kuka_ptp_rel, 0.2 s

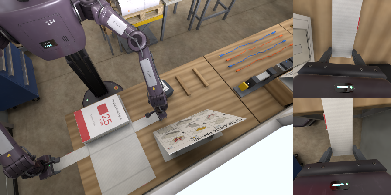R joints 78 26 -117 40 -60 17 20, 605 -331 8, -1 0 -100, 100 0 -1, 65. L joints 80 29 -119 41 -59 18 20, 601 356 12, 0 0 -100, -100 -1 0, 65. Torso joints 836. Base. Camera 803 160 908, -36 19 -91, 45 89 1

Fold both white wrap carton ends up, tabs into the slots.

R: PTP_REL {A1 0.18, A2 0.17, A3 0.07, A4 0.32, A5 -0.14, A6 -0.11, A7 0.05}
R: GRIP(61.8)
L: PTP_REL {A1 0.10, A2 0.05, A3 -0.01, A4 0.01, A5 -0.09, A6 0.04, A7 -0.07}
L: GRIP(61.8)
